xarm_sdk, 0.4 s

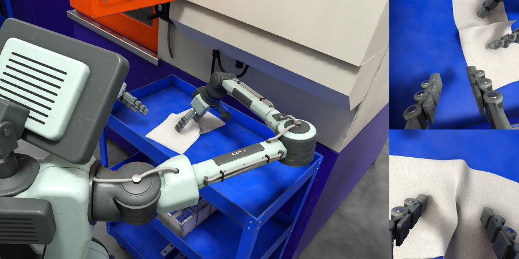R 607 -338 746, 32 35 -88, 73 -68 0, 83. L 599 -169 800, 29 -58 -76, -68 -69 26, 40. Camera -370 -254 1450, 80 -9 -60, -4 -99 10
right.set_servo_cartesian([607.2, -337.9, 746.3, 180.0, -28.4, 47.3])
right.set_gripper_position(606)
left.set_servo_cartesian([598.9, -169.0, 800.2, 161.0, -36.3, -33.3])
left.set_gripper_position(293)

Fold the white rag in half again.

right.set_servo_cartesian([605.5, -336.2, 742.8, 179.8, -27.9, 47.4])
right.set_gripper_position(671)
left.set_servo_cartesian([599.1, -168.9, 800.3, 161.0, -36.3, -33.2])
